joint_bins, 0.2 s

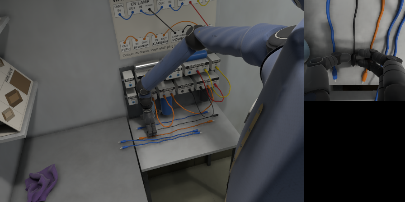R joints 71 46 -120 65 -45 7 -14, 744 -553 724, -4 4 -100, -63 78 5, 17, tips 0 -20 159, 15 19 160, -15 19 160. Torso joints 932. Base. Camera 152 473 1883, 38 -70 -61, -91 -41 -9

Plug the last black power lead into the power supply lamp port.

127 127 128 126 129 128 128 28 128 128 128 128 128 128 128 128 128 128 128 128 128
